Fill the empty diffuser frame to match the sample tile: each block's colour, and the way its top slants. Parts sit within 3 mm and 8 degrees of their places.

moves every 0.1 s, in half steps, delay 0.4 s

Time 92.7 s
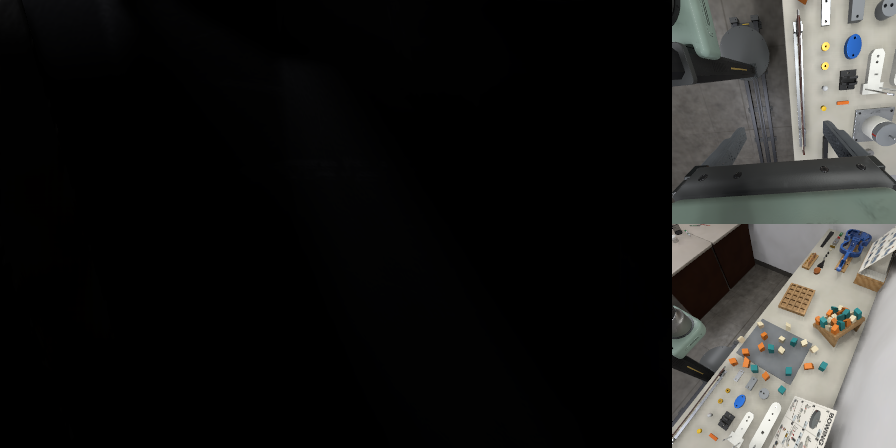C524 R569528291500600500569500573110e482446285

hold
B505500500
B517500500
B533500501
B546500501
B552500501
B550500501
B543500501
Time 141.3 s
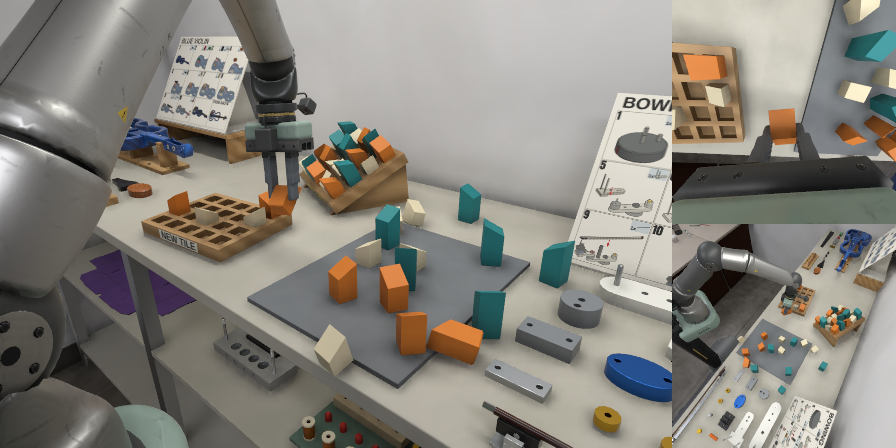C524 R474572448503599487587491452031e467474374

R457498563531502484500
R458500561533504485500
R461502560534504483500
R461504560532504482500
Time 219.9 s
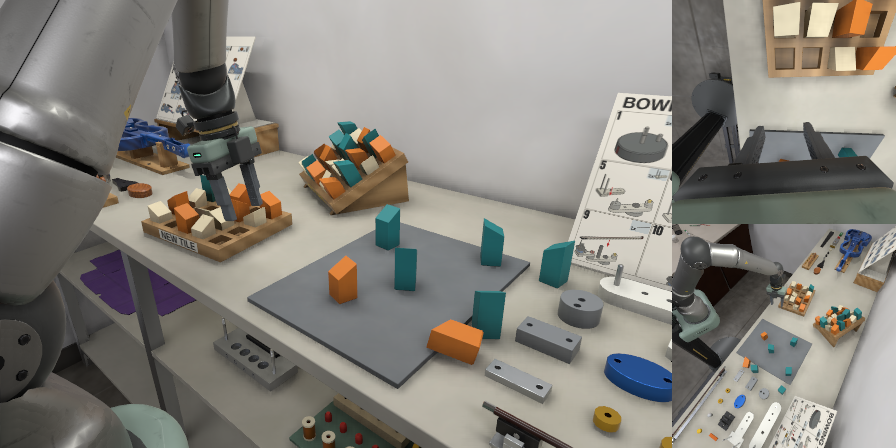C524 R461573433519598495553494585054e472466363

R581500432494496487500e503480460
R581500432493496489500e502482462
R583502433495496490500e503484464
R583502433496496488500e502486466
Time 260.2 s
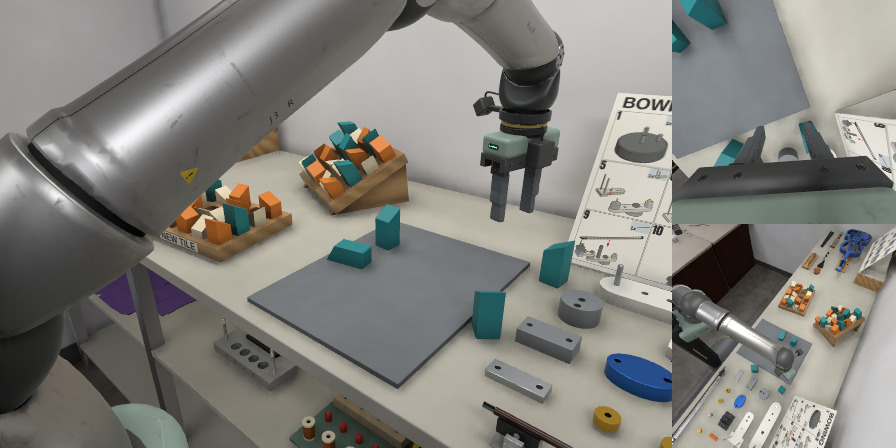C524 R569573420499600500586501551054e512491354

hold
R500500500
hold
R500502500
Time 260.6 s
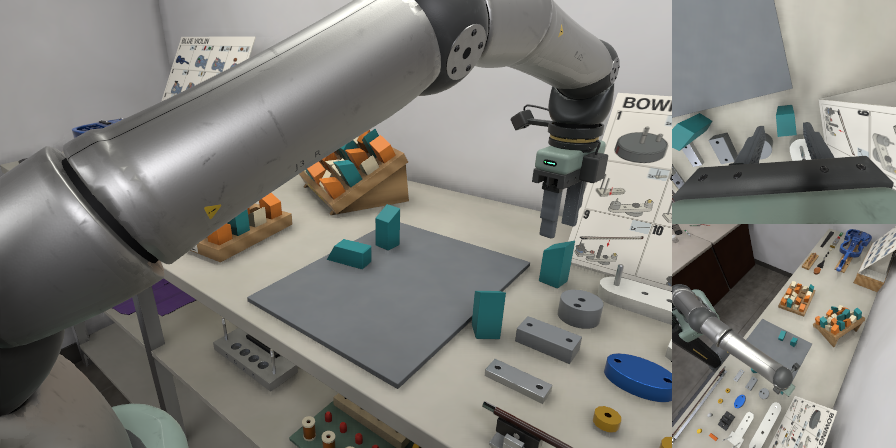C524 R583578415500600500578500563054e518503355

R499514502
R500526504501498498500
R499536502
R500536500
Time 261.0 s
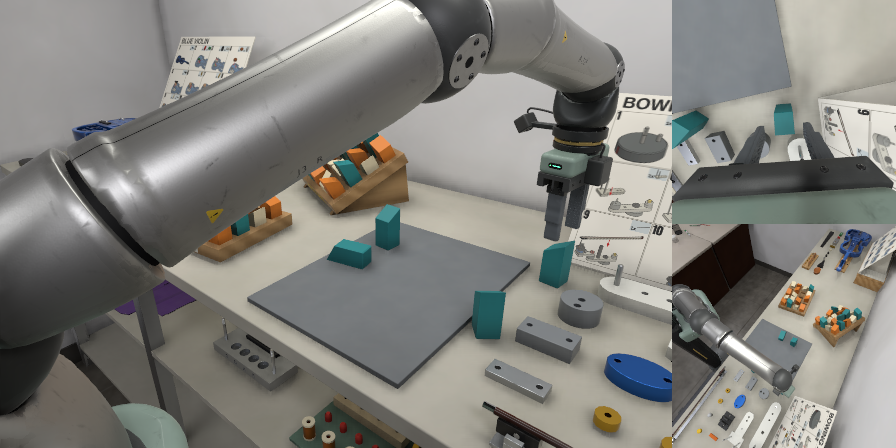C524 R584578415500600500577500563054e519504355

R500530500
R500520500
R500510500
hold
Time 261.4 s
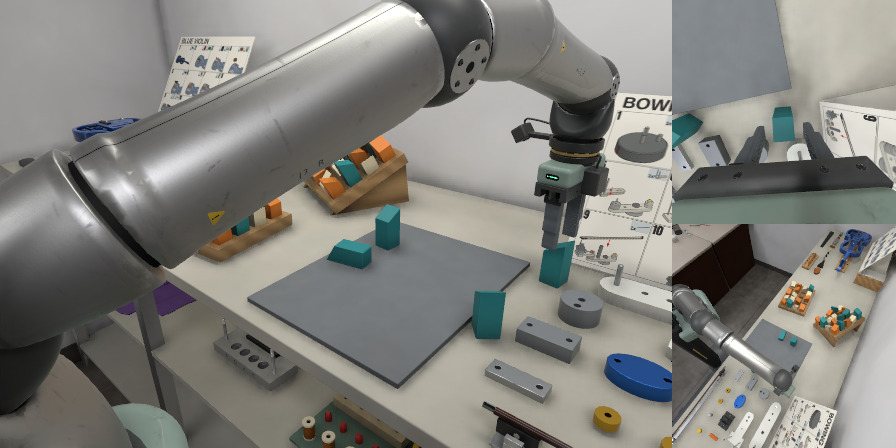C524 R584583415501600500577499564054e519505355

R500500500
hold
R500500500500500500460
R500500500500500500460
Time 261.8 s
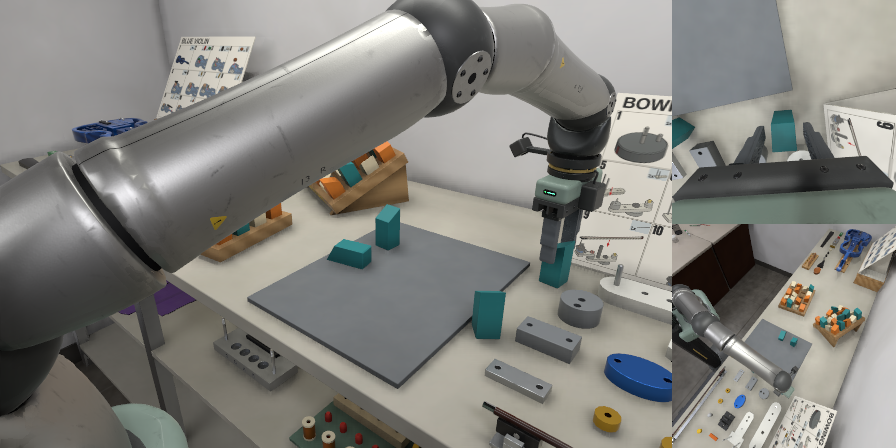C524 R584588415501600500577499564054e520507355

R500500500500500500460
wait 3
R500500500500500500469
hold
R500496500
R497476501
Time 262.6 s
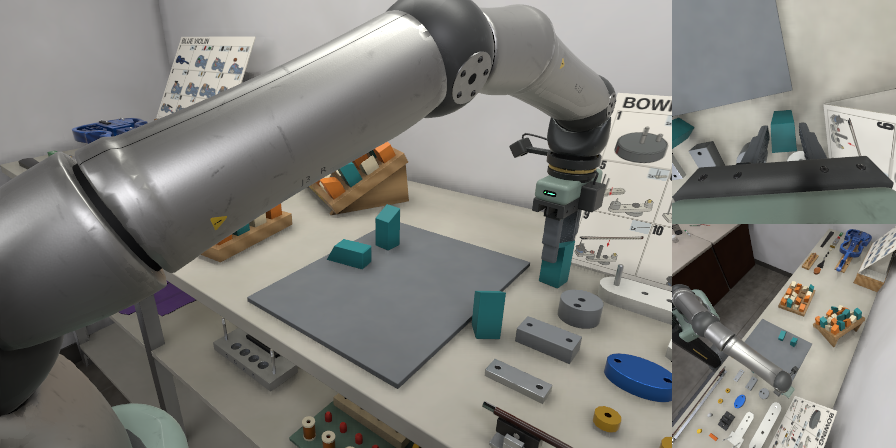C524 R584588415501600500577499564031e520507355

R492452505500498500500
R473434514500496500500e485462493
R449430525
R431436536500496500500
R422448544499494502500
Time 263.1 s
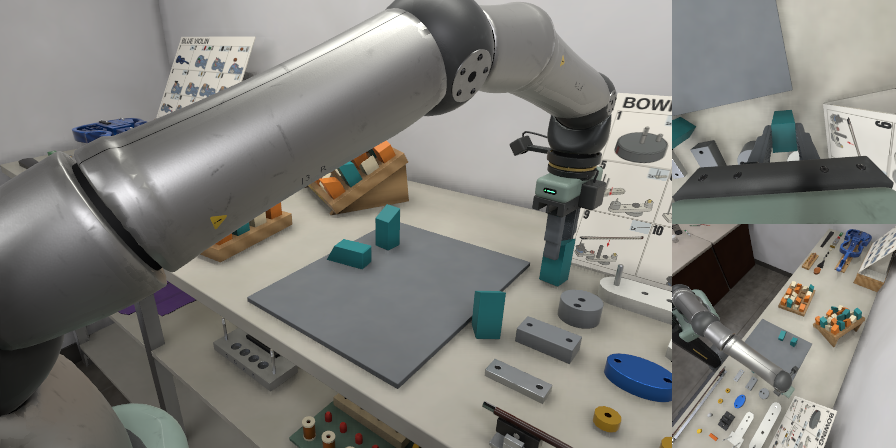C524 R584586415501600500577499564031e519506355

R415460547499496502500
R412468545500496500500
R411474546500496500500
R410478548500496500500
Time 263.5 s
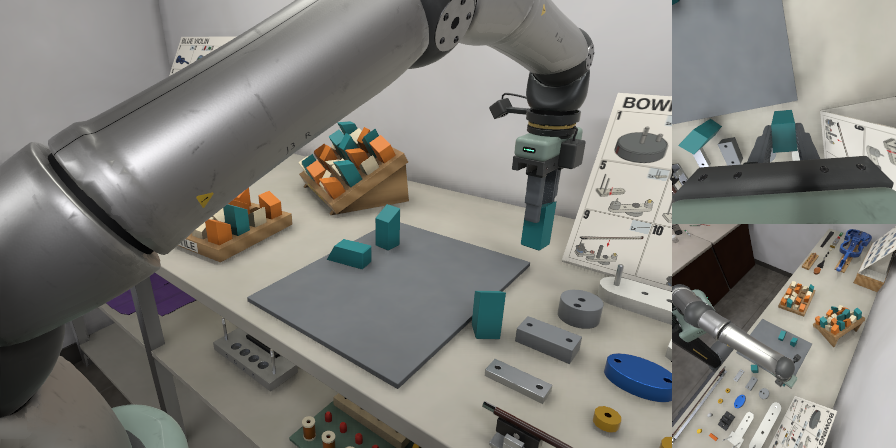C524 R574572420501600500575499566031e514495354

R410482548499494502500
R408484547
R408488547500496500500
R410488548500494500500
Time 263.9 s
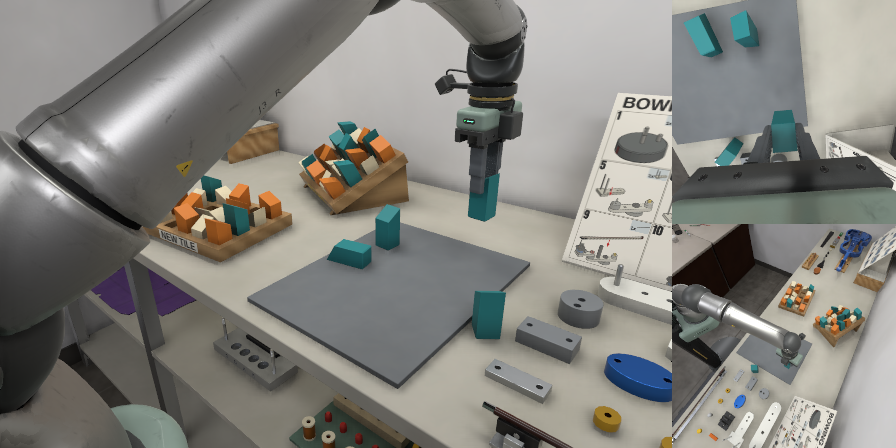C524 R555564431501600500573499569031e505486358

R409492550
R409494550502496501500
R407494549500494500500e469500523
R408494547500494500500
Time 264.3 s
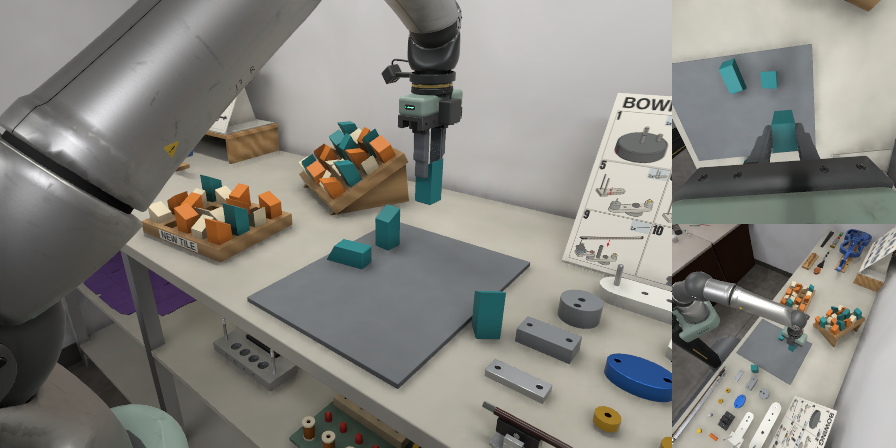C524 R535561441501600500570500571031e496481362

R410498548500496500500
R407498549500496500500
R407502549500496500500
R409504550502496501500
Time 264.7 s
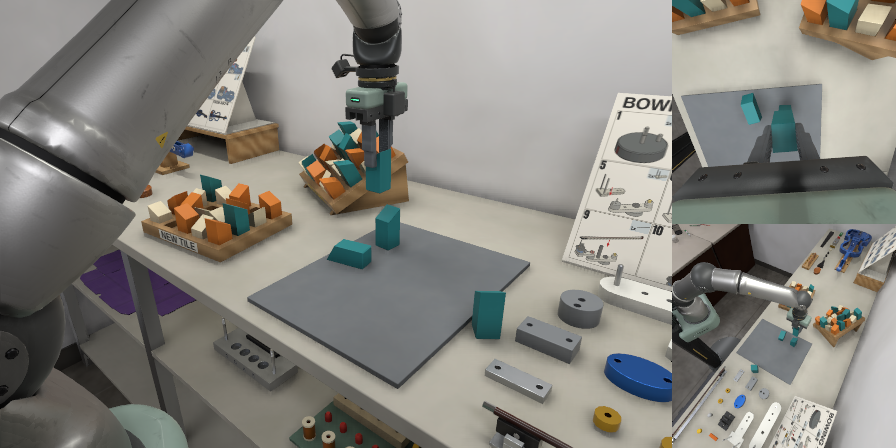C524 R514559452500600500567500574031e488480368

R410504548502496501500
R408504547500496500500
R407508549500494500500
R409510550500494500500
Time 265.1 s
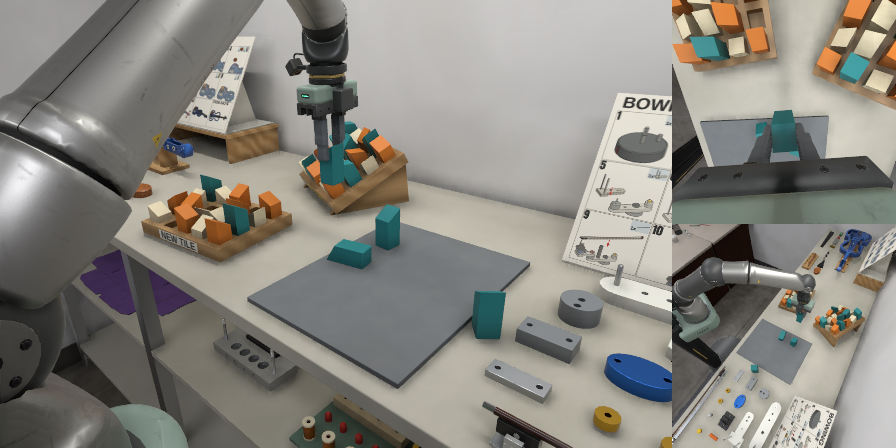C524 R494559463501600500565500576031e480482376

R414512546500496500500
R420516543500496500500
R439516531
R462514519
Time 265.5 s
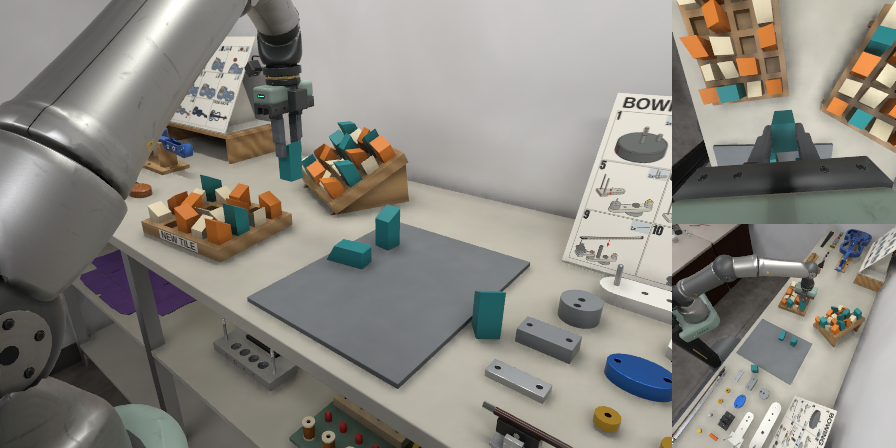C524 R473560474500600500562500578031e470488384

R483508508
hold
hold
hold
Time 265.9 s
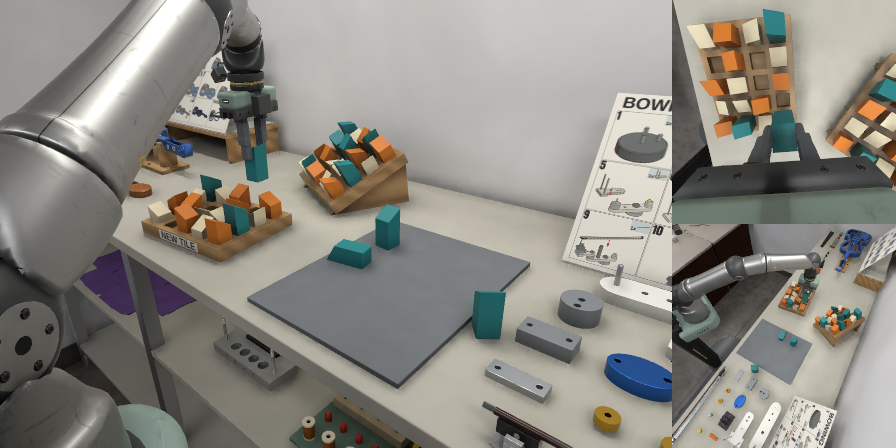C524 R456563483500600500560500580031e459498393

hold
R501520503500498500500
R501542503502498501500
R501558503
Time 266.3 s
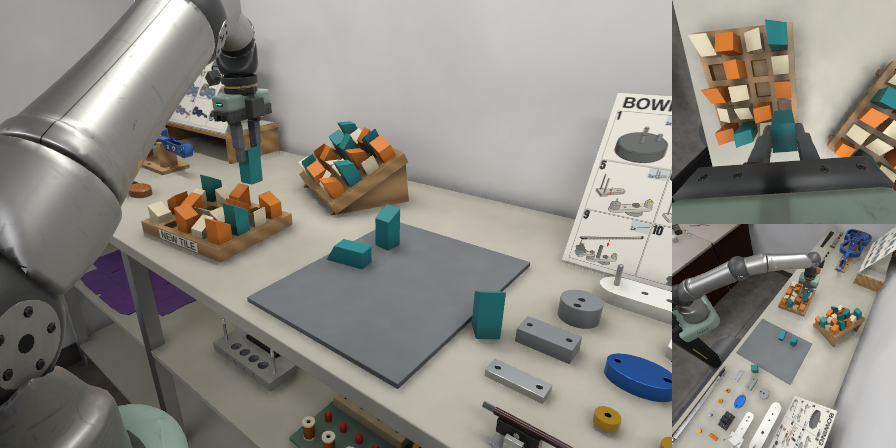C524 R454564484500600500560500580031e458499394

R502558501
R500550500
R500536500
R500524500
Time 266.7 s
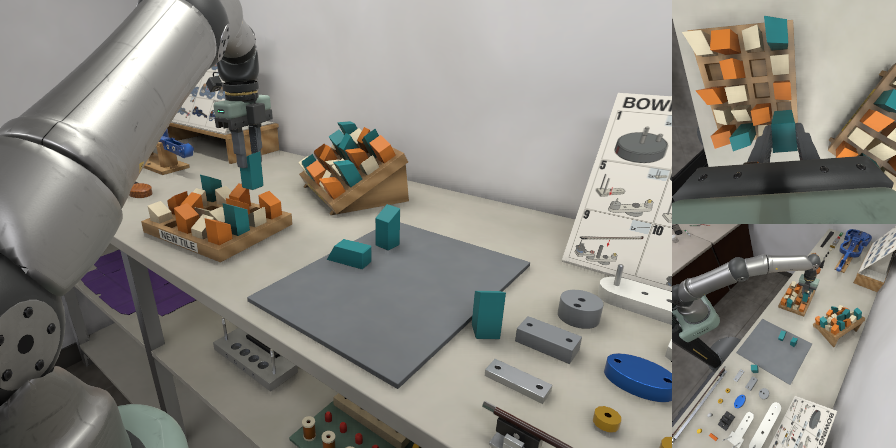C524 R454569485500600500559500581031e458500394

R500520500
R500518500
R500518500
hold
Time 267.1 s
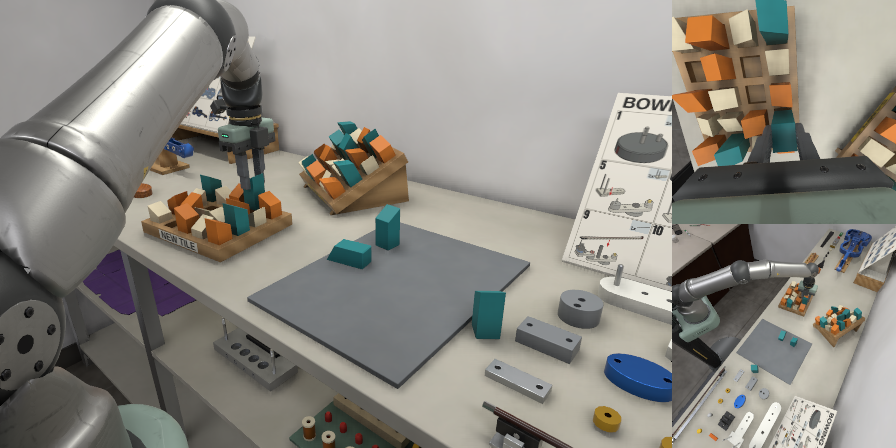C524 R454580485500600501559500581031e459504396

hold
hold
R500500500500500500519
hold
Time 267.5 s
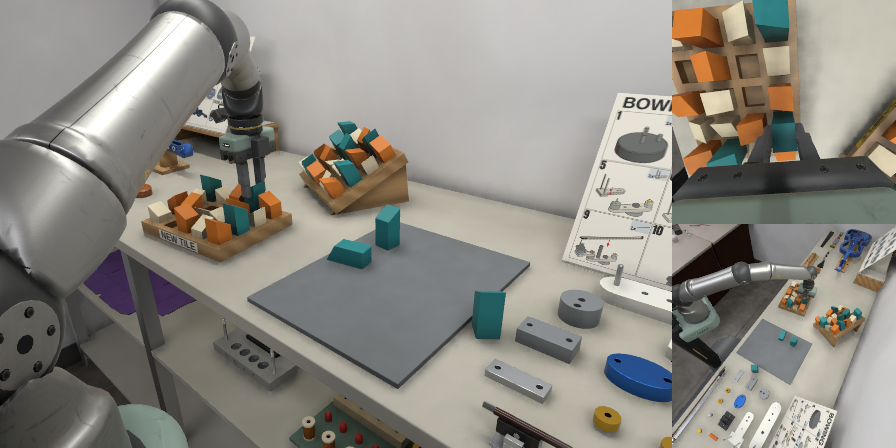C524 R454584485500600501559500581031e460505396

hold
hold
R500488500
R500464500
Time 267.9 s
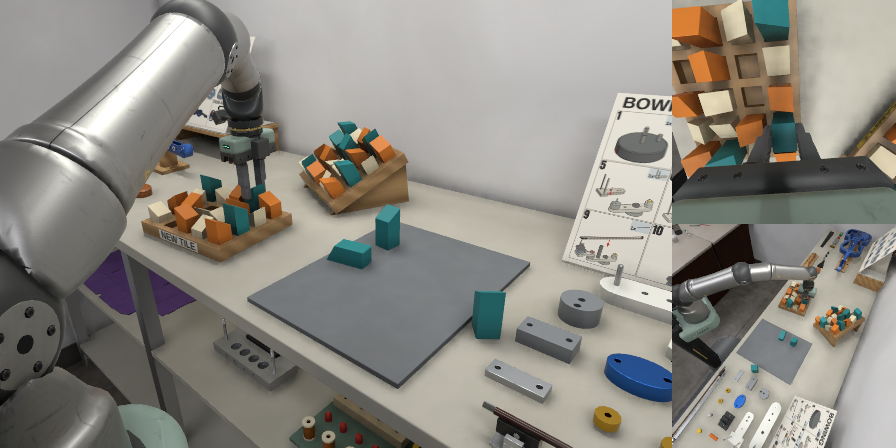C524 R454584485500600501559500581045e460505396

R508452491498500496500e503480490
R521456478495500490500
R542468458489498484500
R563480435482498475500
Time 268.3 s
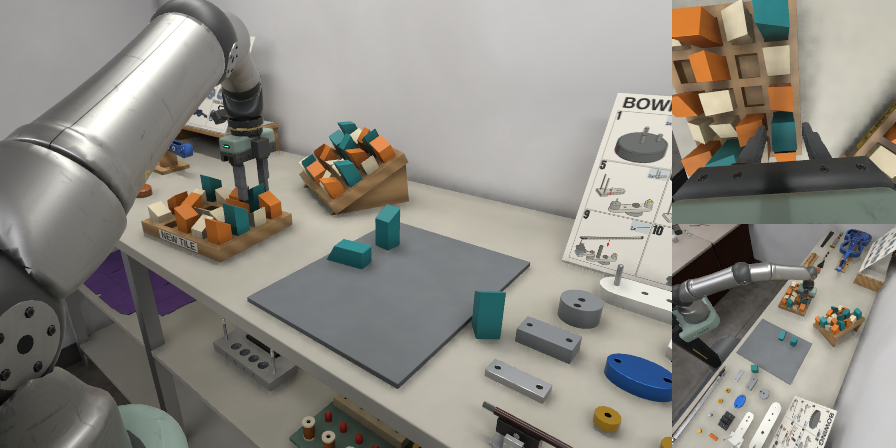C524 R454583485500600501559500581050e460505396

R578492421480498471504
R582498416480498471500
R582506416478498470500
R582512416478498470500
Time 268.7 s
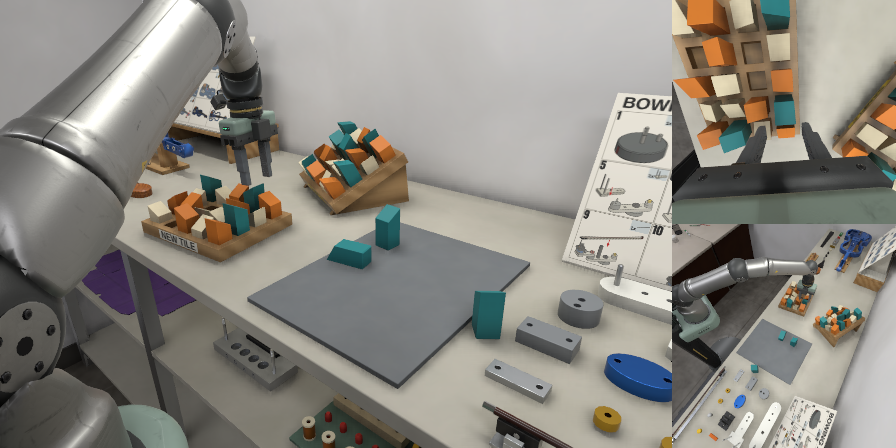C524 R459574480507600496559499581050e460498393

R579518417478496470500e508478484
R579522417478496470500
R575532424478498470500
R568540431480498471500
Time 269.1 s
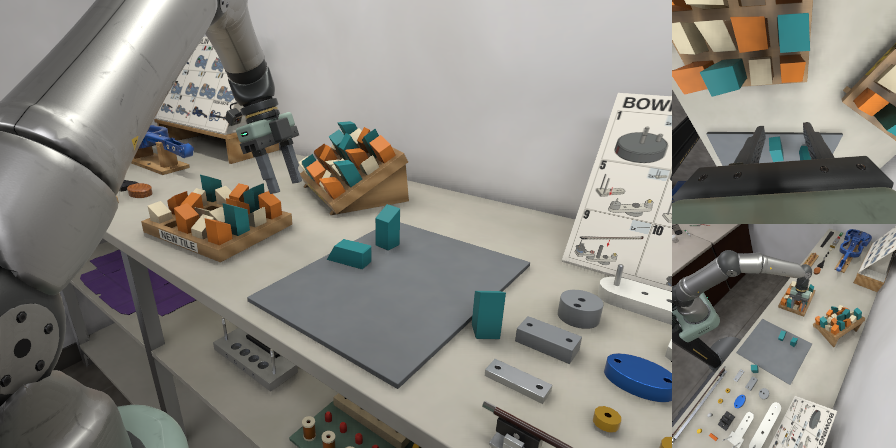C524 R476574462528594482557498582054e462488387

R555542444482498475500
R535536463487500483500
R516524482492500490500
R507510493
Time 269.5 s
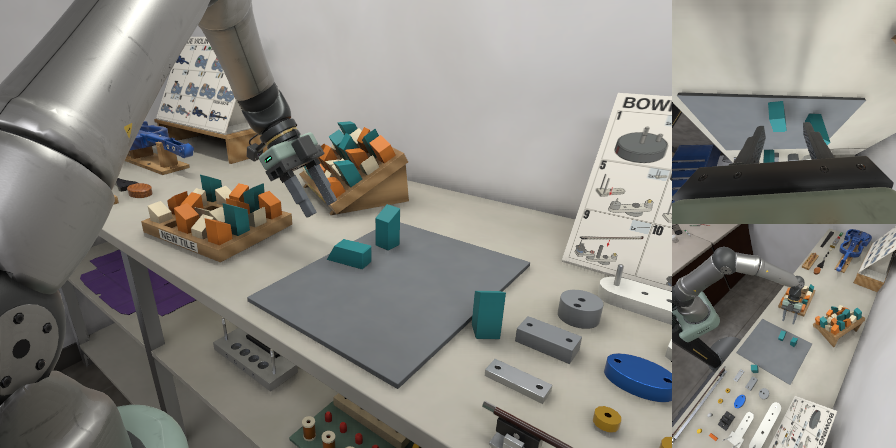C524 R493579444548582469555499583054e463485384

hold
R500500500
hold
R500510500
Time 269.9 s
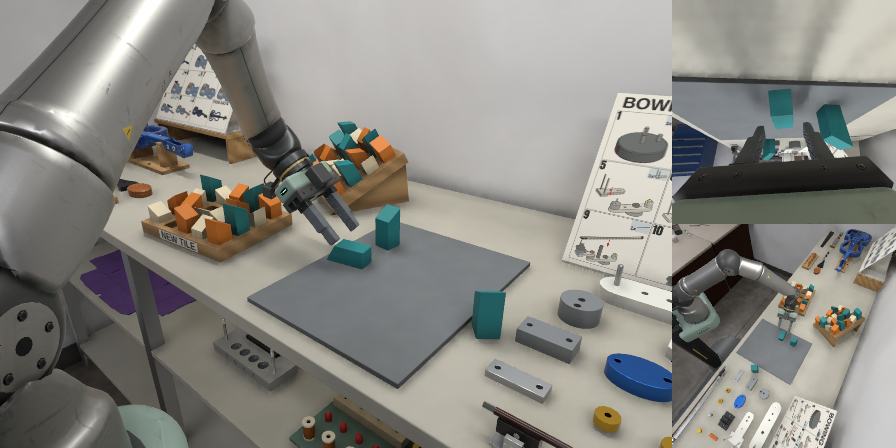C524 R502586435559571462554500584054e462488387

R501526498501500498500
R499536497
R498534499
R500522500
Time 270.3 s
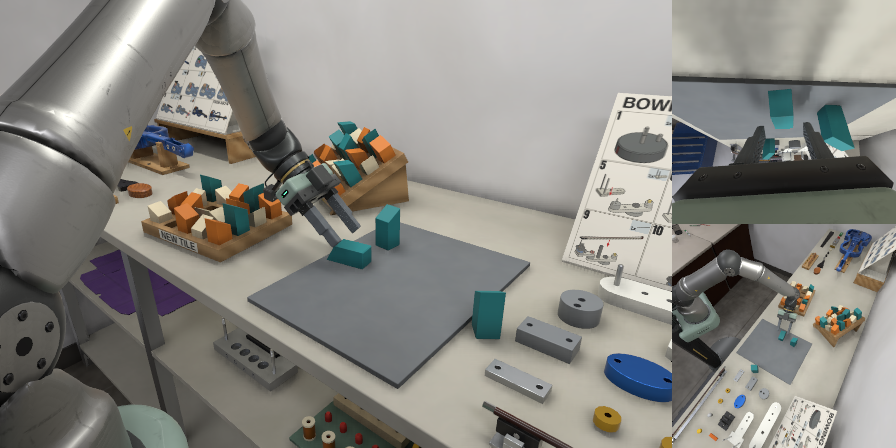C524 R502587435559571461554500584054e462488387

hold
hold
hold
R500500500500500500475
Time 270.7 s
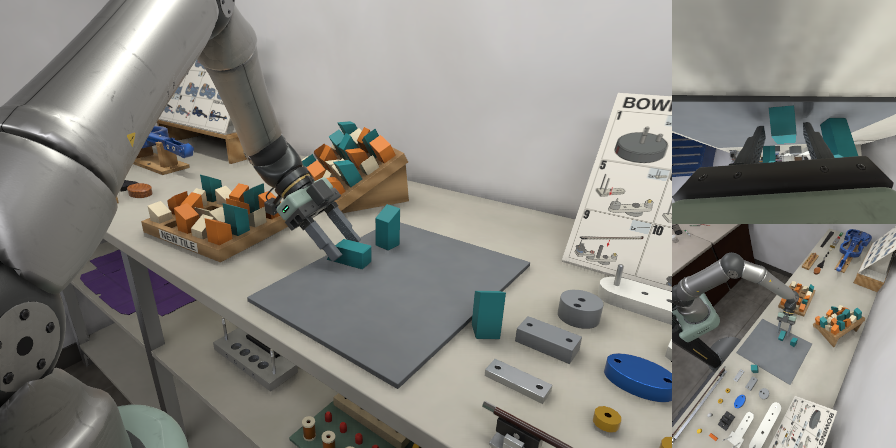C524 R502594435560570462554500584054e462492389

hold
hold
hold
R499490502501500503500
R499472502503500507500
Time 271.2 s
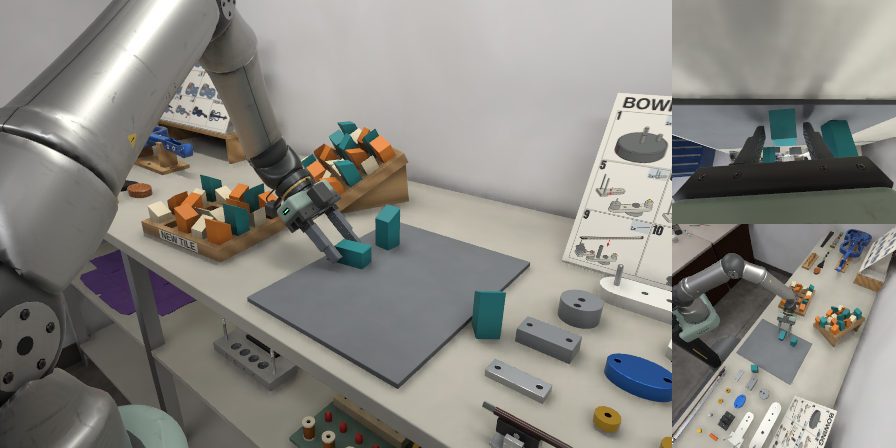C524 R502594434560570462554500584045e462492390

R493454503509500512500
R485442509515500521500
R476438520521500527500e525444452
R468440525520502529500e525452455
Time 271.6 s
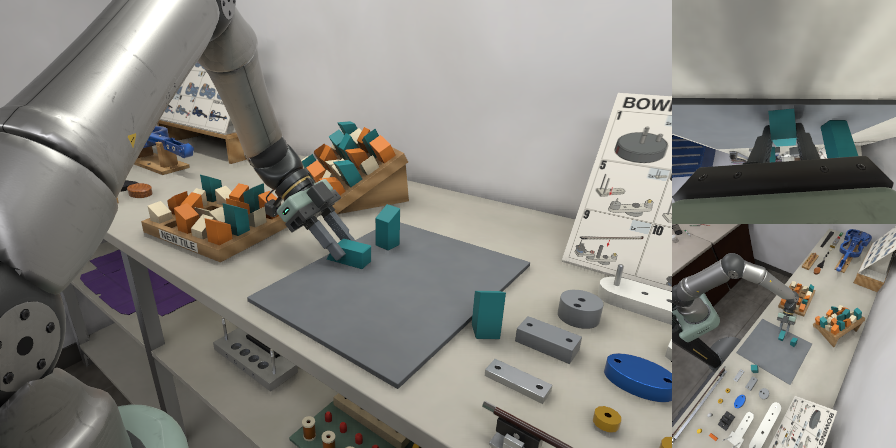C524 R502593435559571462554500584031e462492389

R458448531520502529500e518462462
R449454537520500529500
R444460541520500529500
R442466545522502530500
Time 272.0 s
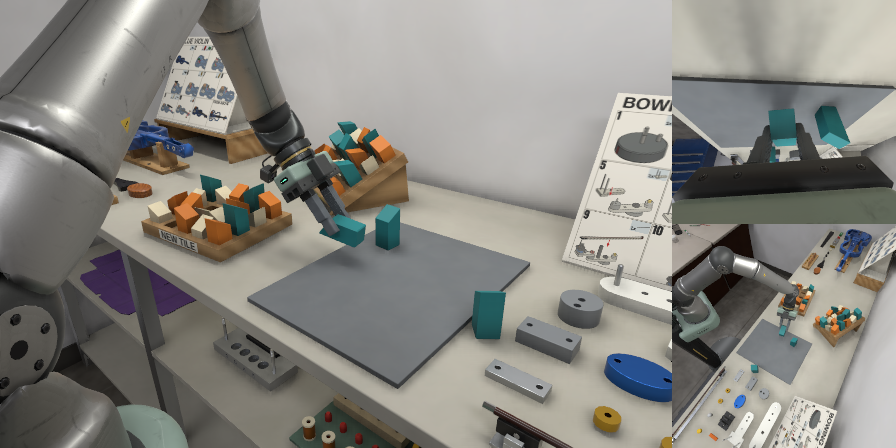C524 R499582437548582470554499584031e465481381

R439474547521502531500
R436478548520500529500
R435482549520500529500
R433484548519502530500
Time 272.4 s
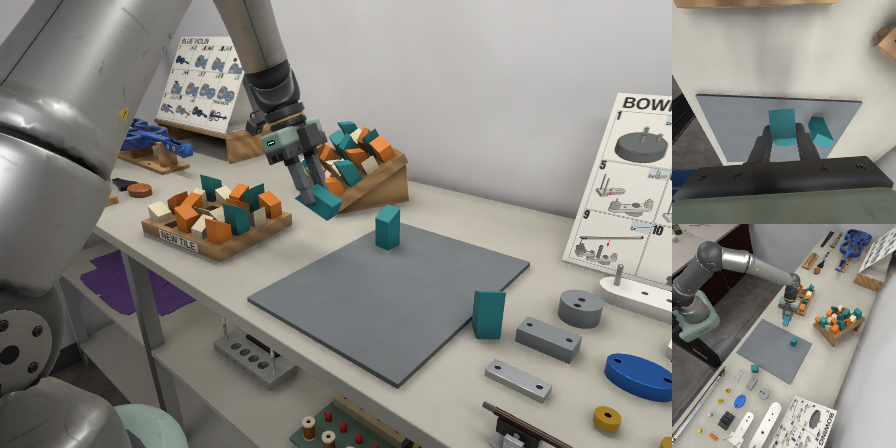C524 R488571445529594484555498583031e468474374

R435488549521502531500
R432492550522500530500
R433494548520500529500
R435496549519502530500
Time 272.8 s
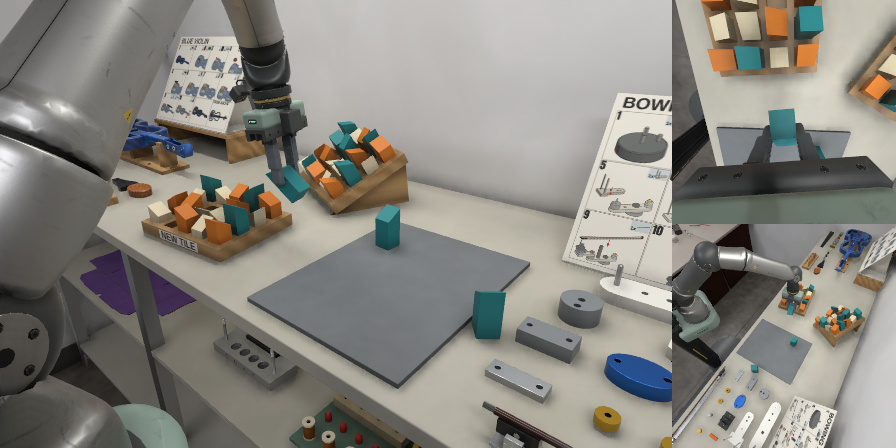C524 R474566455507600499556497583031e470473372

R434498551521502531500
R432502550521502531500
R433504548520500529500e528536515
R433506548520500529500e529542518
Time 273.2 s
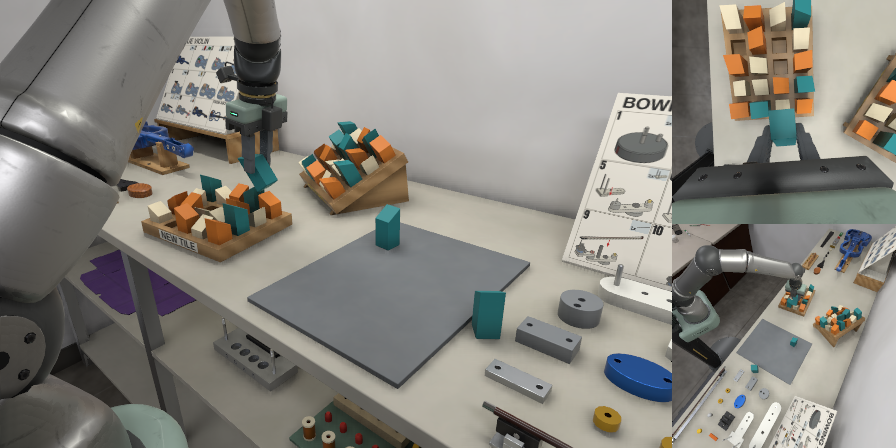C524 R459563466484598514558497582031e474476373

R436508548519502530500
R440512545519502530500
R452516536516500524500
R467516524511500516500
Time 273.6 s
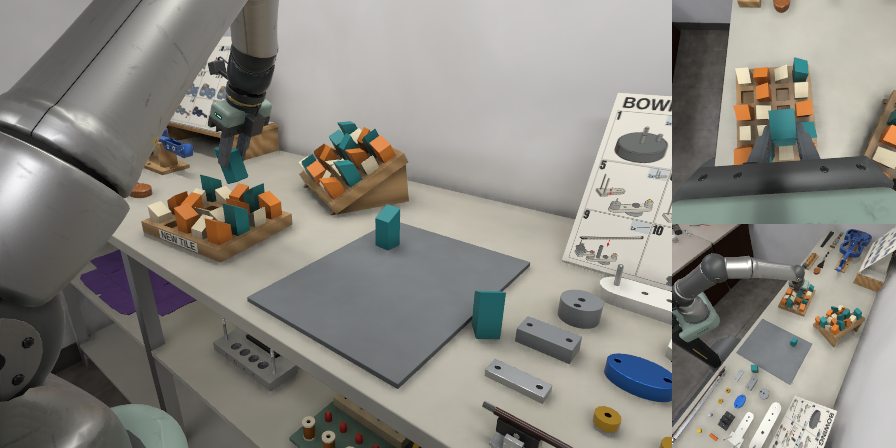C524 R444563477463589528559498581031e478482376

R480510514508500510500
hold
hold
hold
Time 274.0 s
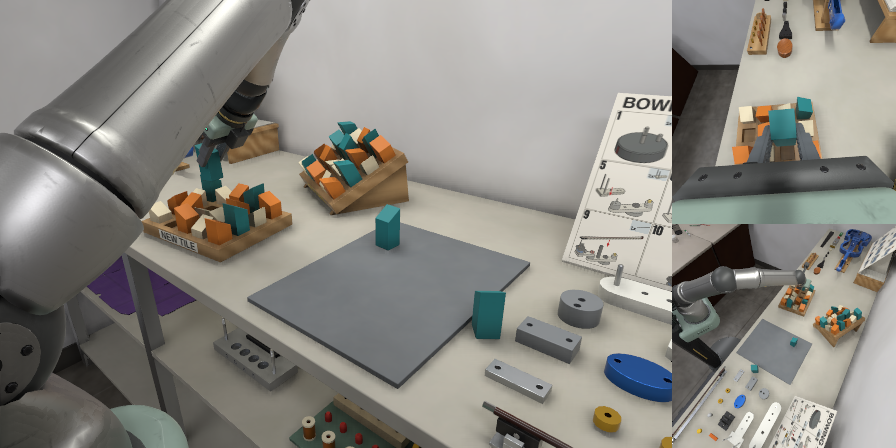C524 R432565487447575540560500580031e483492381

R498522499499500502500
R497544501
R499560502
R500562500
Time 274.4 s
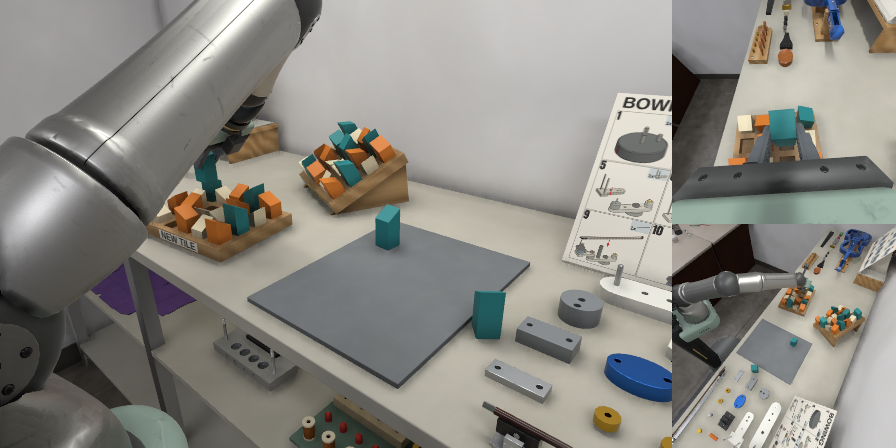C524 R429566489444571542560500580031e485495382

R500550500
R500536500
R500524500
R500520500
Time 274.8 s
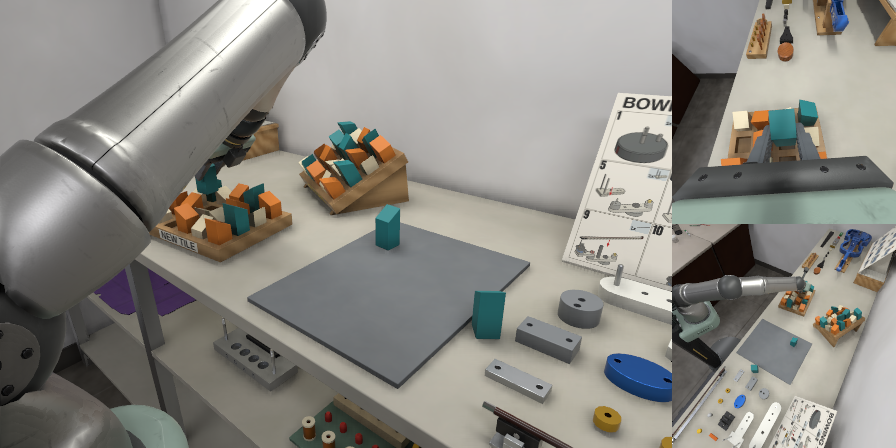C524 R429575489443571542560500580031e486499384

R500518500
R500516500
R500510500
hold
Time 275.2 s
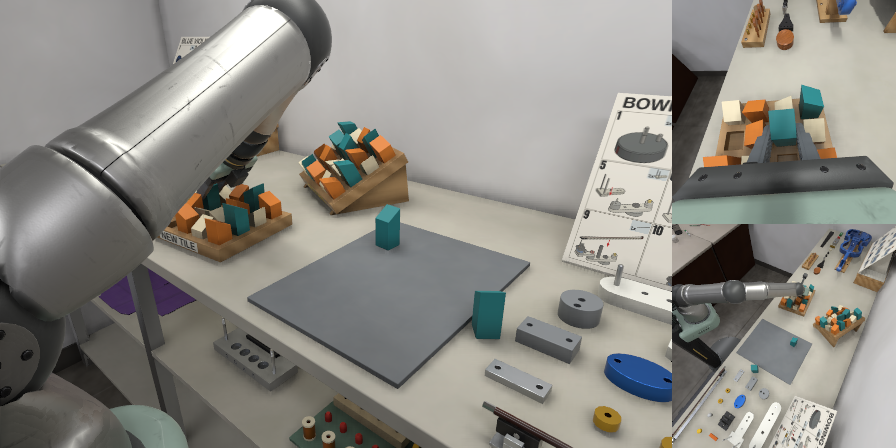C524 R429584489443571542560500580031e487505386

hold
R500500500
hold
hold
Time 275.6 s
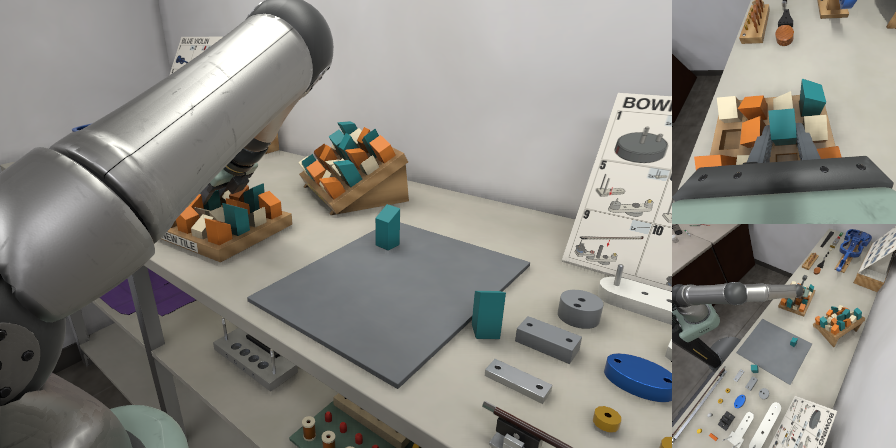C524 R429587489443571542560500580031e487506386

hold
R500500500500500500505
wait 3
R500494500
R500480500
R500466500
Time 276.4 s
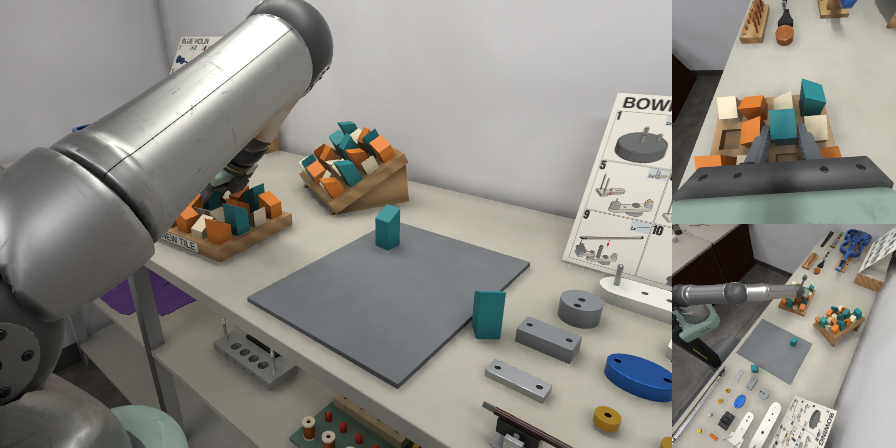C524 R429587489443571542560500580036e487506386

R500458500
R504456498
R513460494497500498500
R531466488494502494500
R558474474488502488500
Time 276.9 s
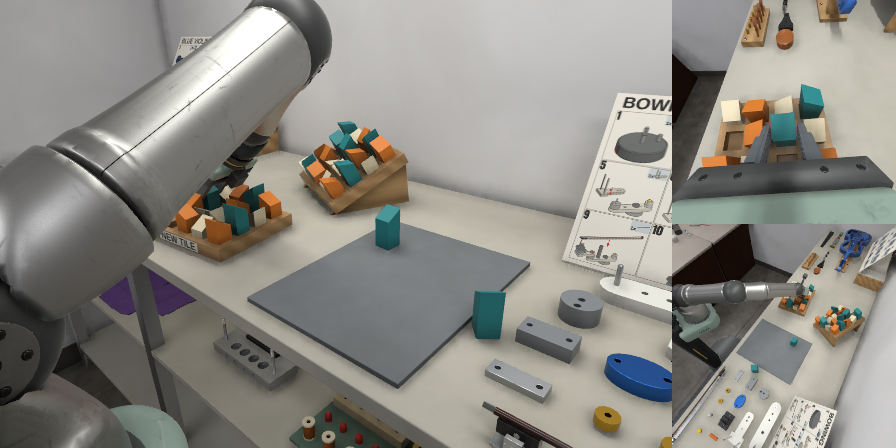C524 R429583489443571542560500580036e487504385

R581482463485504486518
R595490459483504485500
R599494457483504482500
R600496455481504481500
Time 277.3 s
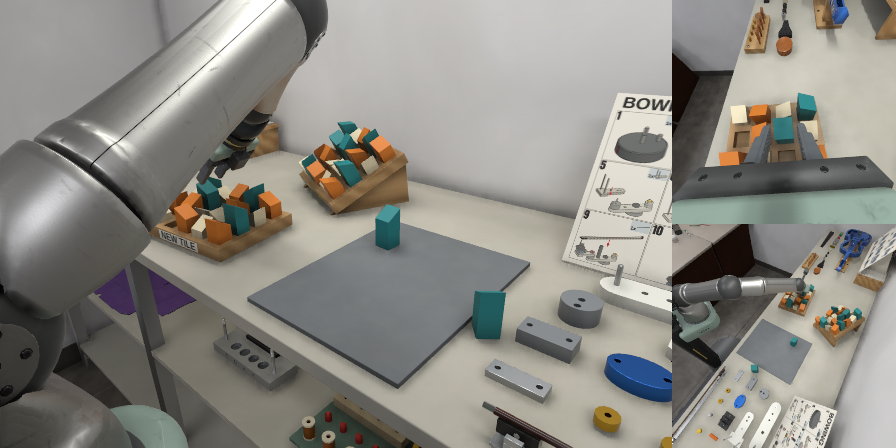C524 R432574488445573541560501580036e486497382

R598500454481504481500
R600504455484504481500
R601504456484506481500
R600504455484506481500
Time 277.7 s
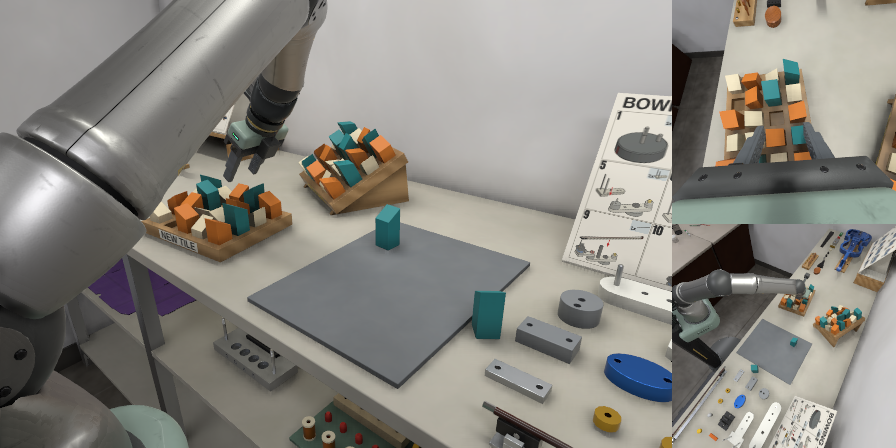C524 R452571479455583533563503578054e488489376

R599504457484504481500
R600506455484506481500
R601508456484506481500
R599510457484506481500
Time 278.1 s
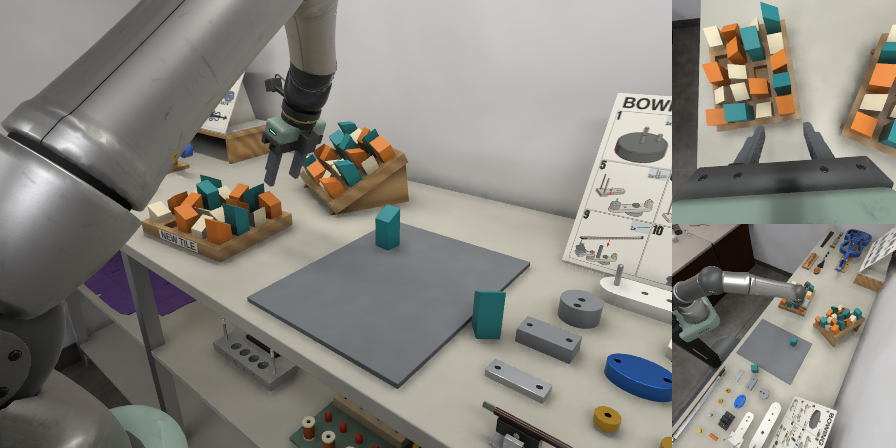C524 R474571469469592523566504575054e489484371

R596512458485506482500
R593516458485504482500
R583518464487504483500
R558518474491504488500
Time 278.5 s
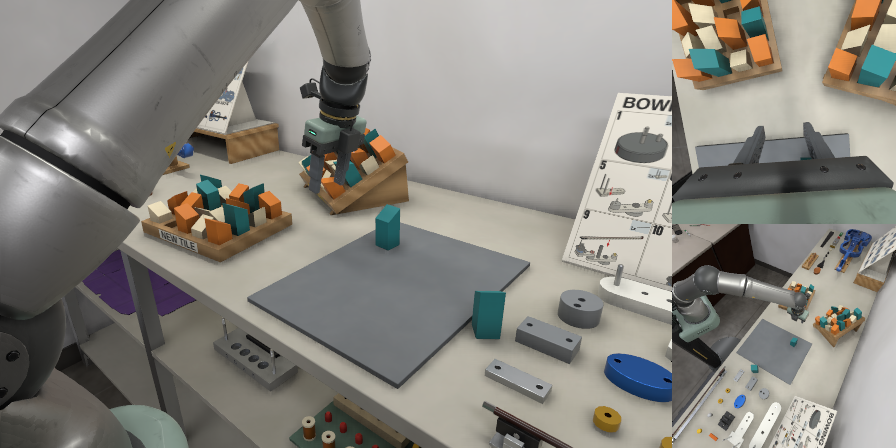C524 R496572459483598513570503571054e490482369

R533514485495502492500
R515508495
hold
R500500500
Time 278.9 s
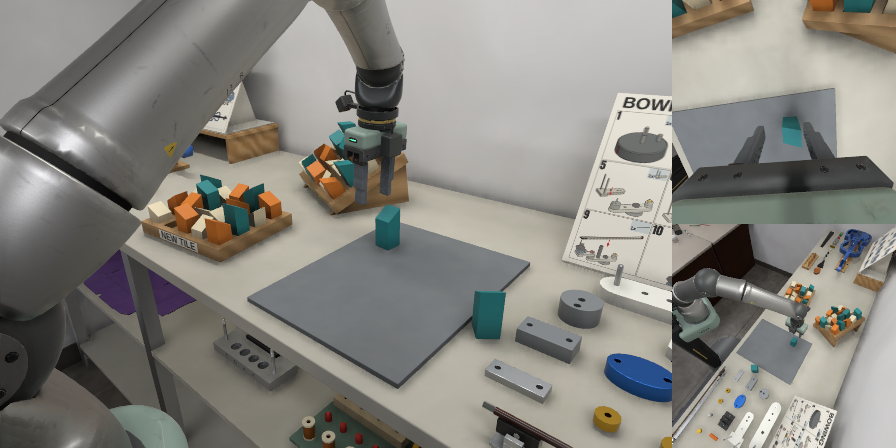C524 R517576450496600502573501568054e492484368

hold
R498508499498500499500
R498528499
R498540499e510518506
